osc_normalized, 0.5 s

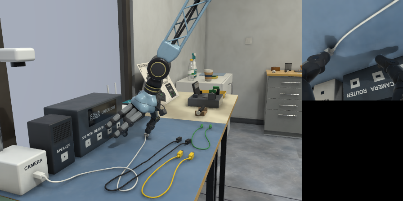R 768 -315 43, 34 -14 -93, 68 72 13, 92, tips 0 -58 176, 30 125 157, 0 58 178, -30 125 157. Camera 603 678 382, 11 -97 -21, -99 -11 -1

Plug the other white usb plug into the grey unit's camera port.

[-0.030, -0.002, 0.034, 0.003, 0.001, -0.022, 0.19, 0.000, 0.045, -0.034, 0.000, 0.000, 0.000, 0.000, -0.088, -0.071, 0.000, 0.000, 0.000]
